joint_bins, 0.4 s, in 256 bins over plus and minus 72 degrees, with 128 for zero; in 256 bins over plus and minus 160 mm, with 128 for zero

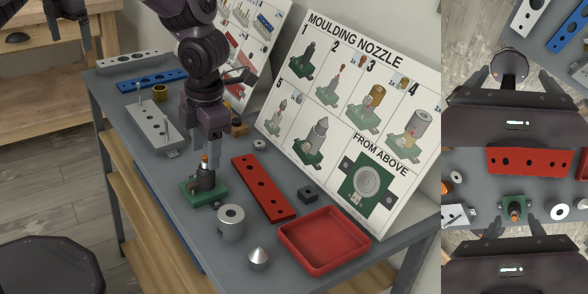R joints 24 136 -67 115 -43 24 -62, 190 -586 100, 0 0 -100, -48 -88 0, 57. L joints 114 8 -106 108 -71 19 -170, 374 -31 129, 0 0 -100, 0 -100 0, 110. Torso joints 722. Base. Camera -350 -953 611, 68 42 -60, 53 -85 1

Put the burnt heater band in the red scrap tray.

127 119 122 125 134 121 128 149 128 128 128 128 128 128 128 255 128 128 128 128
